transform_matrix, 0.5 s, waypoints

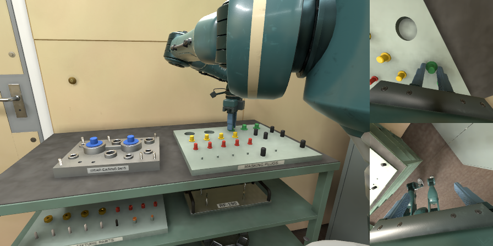R 341 -187 248, 0 0 -100, 0 -100 0, 110. L 545 298 37, 0 0 -100, 98 -21 0, 29. Base. Camera -270 210 292, 90 33 -29, 34 -94 -1
right matrix: 1.000 -0.001 -0.001 0.341 -0.001 -1.000 0.001 -0.187 -0.001 -0.001 -1.000 0.248; gripper: 0.110
left matrix: 0.212 0.977 -0.003 0.545 0.977 -0.212 0.001 0.298 0.001 -0.004 -1.000 0.037; gripper: 0.029
base: 0.000 0.000 0.000

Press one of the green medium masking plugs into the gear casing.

right matrix: 1.000 -0.001 0.000 0.341 -0.001 -1.000 0.001 -0.187 0.000 -0.001 -1.000 0.248
left matrix: 0.220 0.975 0.002 0.546 0.975 -0.220 0.000 0.299 0.001 0.002 -1.000 0.037; gripper: 0.000
